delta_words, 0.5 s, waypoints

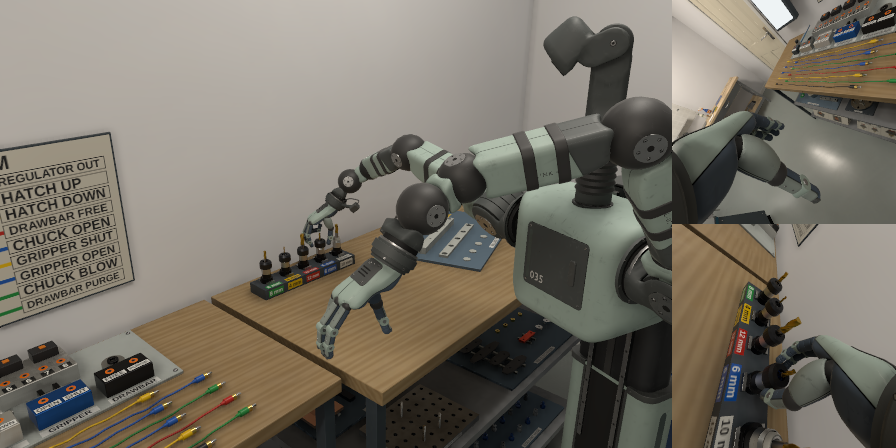R -64 628 1545, 0 100 0, -99 0 -16, 38, tips 12 14 105, 20 64 105, 6 65 105, -9 34 56. L 17 423 688, 0 100 0, 91 0 42, 81, tips 13 10 103, 18 -89 104, 3 -89 105, -11 -90 102. Base. Camera 1579, -1 35 94, 100 3 0

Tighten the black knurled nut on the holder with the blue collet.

R left 1 down 1 away 1 ccw 19 close 26t502523495i499487498m499488497r500500497 L right 0 B500500500
